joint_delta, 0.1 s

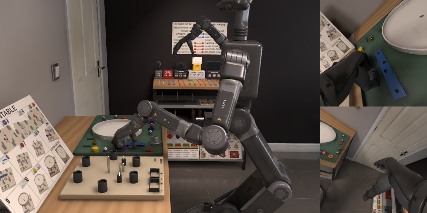R joints 80 87 -37 135 -88 95 -133, 305 -330 353, 0 0 -100, 100 0 0, 96, tips 15 -12 123, 21 106 124, 4 106 125, -13 107 122, -28 104 102. L joints 7 37 -9 109 19 -76 33, 450 340 0, 0 0 -100, -97 -24 0, 15, tips 17 -26 106, 17 -68 107, 6 -44 74, -10 -40 66, -22 -39 60. Torso joints 360. Base. Camera 40 1368 524, 23 -93 -28, -97 -24 1

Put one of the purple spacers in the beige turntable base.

R500499500500500501500500 L494501501501499503501501t500500500i499500501m500500499r500500500l500500499 B500500500
